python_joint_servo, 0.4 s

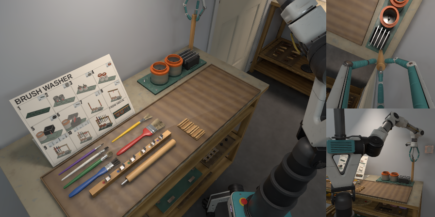R joints -45 146 -69 67 35 69 146, 382 -779 256, 0 0 -100, 66 -75 0, 30, tips 0 -21 200, 18 11 199, -18 11 200. Torso joints 383. Base. Camera 532 499 851, 0 -70 -72, -100 -2 2
arm.servo_j([-0.780, 2.547, -1.201, 1.176, 0.605, 1.203, 2.540])
arm.gripper.move(0.030)
arm.move_thumb(0.000, -0.021, 0.200)
arm.move_index(0.018, 0.011, 0.199)
arm.move_middle(-0.018, 0.011, 0.200)
torso.move(0.383)
base.move(0.000, 0.000, 0.000)

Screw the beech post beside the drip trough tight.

arm.servo_j([-0.693, 2.492, -1.112, 1.133, 0.431, 1.175, 2.056])
